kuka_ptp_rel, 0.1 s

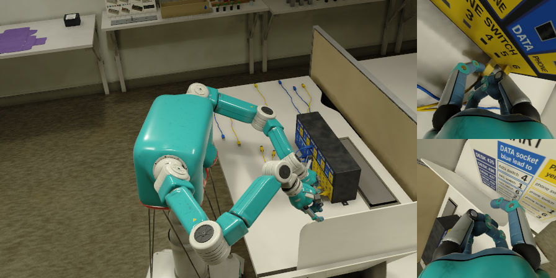R joints 65 78 -38 117 -112 82 53, 532 -336 1025, 64 0 -77, -77 0 -64, 0, tips 0 16 97, 19 0 123, 0 -16 73, -18 0 123. L joints 69 20 -73 80 -149 86 93, 579 82 755, 57 22 -79, 76 23 61, 0, tips 0 -17 96, 13 0 121, 0 16 70, -11 0 120. Torso joints 358. Base. Camera 369 -1323 2014, -14 80 -58, 99 13 -7

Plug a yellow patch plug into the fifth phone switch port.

L: PTP_REL {A1 0.09, A2 -0.08, A3 0.10, A4 -0.85, A5 0.21, A6 -0.38, A7 -0.45}
